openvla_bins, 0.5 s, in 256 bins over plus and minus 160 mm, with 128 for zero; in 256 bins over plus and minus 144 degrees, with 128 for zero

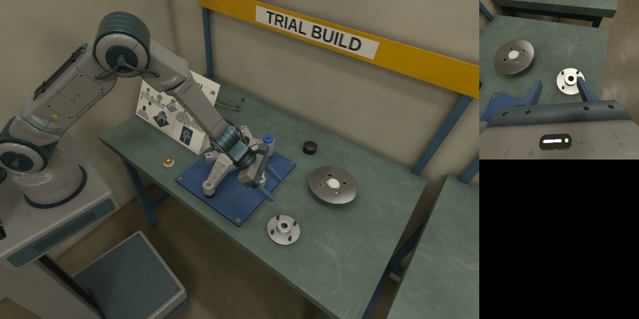R 106 88 903, 67 66 35, -34 69 -64, 70. Base. Camera 882, 1 -68 -73

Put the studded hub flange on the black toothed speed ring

143 194 151 128 129 130 162 128 128 128
